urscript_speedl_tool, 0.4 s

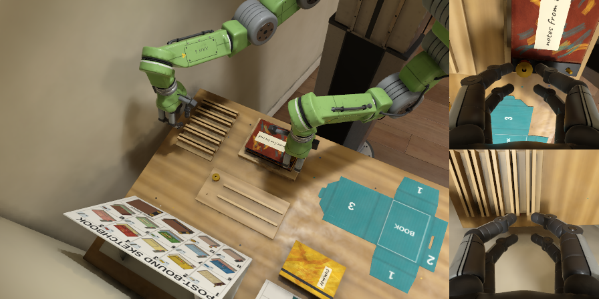R -227 892 575, 0 100 0, -49 0 -87, 20, tips 19 -18 146, 18 18 147, -18 18 146, -18 -18 146. L 128 943 441, 0 100 0, 43 0 90, 31, tips 18 23 147, 18 -23 147, -18 -24 147, -18 23 147. Base. Camera 1014, -8 89 45, 100 9 0

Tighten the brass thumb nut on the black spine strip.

speedl(in_tool([0.000, 0.000, 0.000, 0.00, 0.00, 0.00]), a=5) # right
rq_move(216) # right
set_thumb([0.000, 0.000, 0.000]) # right
set_index([0.000, 0.000, 0.000]) # right
set_middle([0.000, 0.000, 0.000]) # right
set_ring([0.000, 0.000, 0.000]) # right
speedl(in_tool([0.000, 0.000, 0.000, 0.00, 0.00, 0.00]), a=5) # left
rq_move(241) # left
set_thumb([0.000, -0.015, -0.005]) # left
set_index([0.000, 0.020, -0.007]) # left
set_middle([0.000, 0.018, -0.006]) # left
set_ring([0.000, -0.018, -0.006]) # left
set_base([0.000, 0.000, 0.000])
